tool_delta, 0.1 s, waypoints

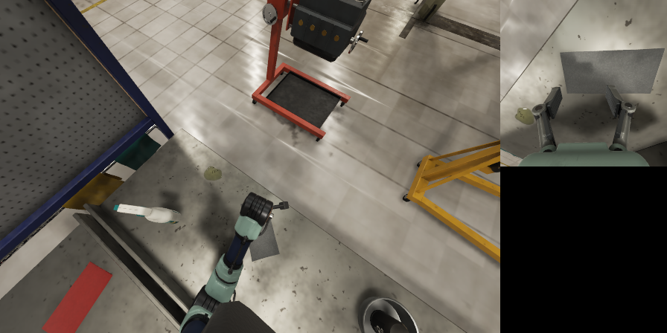R 29 702 79, 5 100 8, 21 6 -97, 75. Base. Head 37 69. Camera 1683, 0 93 36, 100 0 0

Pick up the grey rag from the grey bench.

R500499500501500500500 B500500500
